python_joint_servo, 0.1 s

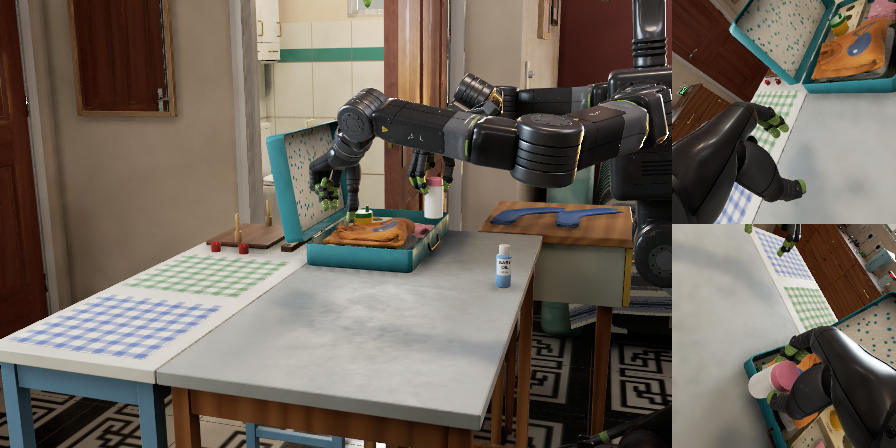R joints 91 16 -81 107 60 -75 54, 441 89 181, 0 0 -100, 77 63 0, 33, tips 15 21 125, 24 70 125, 6 69 125, -10 42 56, -22 42 51. L joints 81 67 -68 81 106 -62 -35, 553 376 183, 8 -8 -99, -72 68 -11, 67, tips 15 -6 124, 23 -88 126, 6 -88 125, -10 -40 66, -21 -39 59. Torso joints 249. Base. Camera 93 1668 460, 33 -92 -22, -94 -34 -2
right.servo_j([1.594, 0.271, -1.416, 1.866, 1.046, -1.313, 0.935])
right.gripper.move(0.033)
right.move_thumb(0.015, 0.021, 0.125)
right.move_index(0.024, 0.070, 0.125)
right.move_middle(0.006, 0.069, 0.125)
right.move_ring(-0.010, 0.042, 0.056)
right.move_little(-0.022, 0.042, 0.051)
left.servo_j([1.421, 1.170, -1.181, 1.421, 1.858, -1.088, -0.603])
left.gripper.move(0.067)
left.move_thumb(0.015, -0.006, 0.124)
left.move_index(0.023, -0.088, 0.126)
left.move_middle(0.006, -0.088, 0.125)
left.move_ring(-0.010, -0.040, 0.066)
left.move_little(-0.021, -0.039, 0.059)
torso.move(0.249)
base.move(0.000, 0.000, 0.000)

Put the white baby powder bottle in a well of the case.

right.servo_j([1.589, 0.382, -1.393, 1.867, 1.068, -1.313, 0.896])
right.gripper.move(0.018)
right.move_thumb(0.016, 0.037, 0.122)
right.move_index(0.023, 0.061, 0.124)
right.move_middle(0.006, 0.061, 0.123)
right.move_little(-0.021, 0.041, 0.052)
left.servo_j([1.421, 1.170, -1.181, 1.421, 1.859, -1.089, -0.603])
left.move_index(0.023, -0.087, 0.126)
left.move_middle(0.006, -0.087, 0.125)
